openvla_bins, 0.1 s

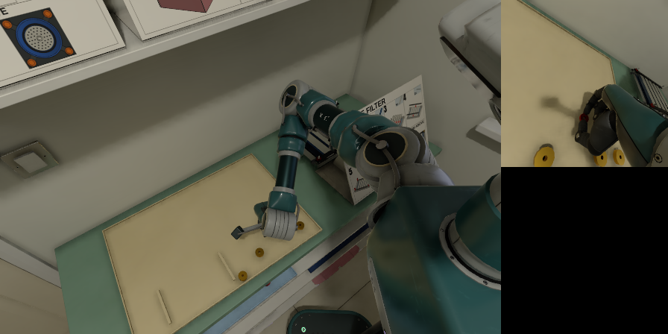R 41 192 851, 7 65 76, -24 -73 64, 5, tips 18 33 106, 18 60 108, 6 44 65, -10 42 58, -22 41 52. Base. Camera 1649, -7 -65 -76

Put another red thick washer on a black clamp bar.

128 124 123 128 128 128 0 128 128 128 128 128 128 128 128 128 128 128 128 128 128 128 128 128 128
